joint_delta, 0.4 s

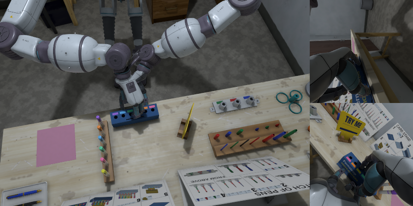R joints 107 22 -85 106 48 -81 55, 701 114 84, -2 -16 -99, 89 46 -9, 71, tips 21 13 153, 30 105 154, 6 103 154. L joints -54 131 47 127 -14 -45 43, 681 116 21, 80 16 -57, -20 98 0, 61, tips 22 -2 153, 21 -114 155, 9 -54 93. Torso joints 399. Base. Camera 1138 203 987, -44 1 -90, 1 100 1

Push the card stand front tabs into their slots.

R500499499497503500497499t500500500i500497500m500500500 L505499500497505506499501t499501500i500500500m500500500
